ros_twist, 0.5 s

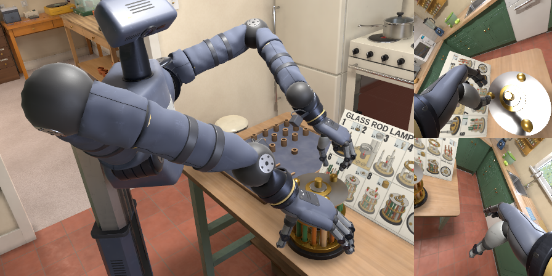R 414 -372 340, 0 0 -100, 100 0 0, 96, tips 15 -12 123, 21 106 124, 4 106 125, -13 107 122, -28 104 102. L 555 4 253, 0 0 -100, -90 44 0, 29, tips 15 -25 125, 24 -69 125, 6 -68 125, -10 -40 66, -21 -39 59. Base. Camera 287 -917 892, -8 87 -49, 99 3 -11

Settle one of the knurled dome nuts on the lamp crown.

right_twist: {linear: {x: 0.000, y: 0.000, z: 0.000}, angular: {x: 0.00, y: 0.00, z: 0.00}}
right_gripper: {position: 0.096}
right_thumb: {thumb_x: 0.000, thumb_y: 0.000, thumb_z: 0.000}
right_index: {index_x: 0.000, index_y: 0.000, index_z: 0.000}
right_middle: {middle_x: 0.000, middle_y: 0.000, middle_z: 0.000}
right_ring: {ring_x: 0.000, ring_y: 0.000, ring_z: 0.000}
right_little: {little_x: 0.000, little_y: 0.000, little_z: 0.000}
left_twist: {linear: {x: -0.036, y: -0.073, z: 0.000}, angular: {x: -0.01, y: 0.00, z: 0.59}}
left_gripper: {position: 0.029}
left_thumb: {thumb_x: 0.000, thumb_y: 0.000, thumb_z: 0.000}
left_index: {index_x: 0.000, index_y: 0.000, index_z: 0.000}
left_middle: {middle_x: 0.000, middle_y: 0.000, middle_z: 0.000}
left_ring: {ring_x: 0.000, ring_y: 0.000, ring_z: 0.000}
left_little: {little_x: 0.000, little_y: 0.000, little_z: 0.000}
cmd_vel: {linear: {x: 0.000, y: 0.000}, angular: {z: 0.000}}
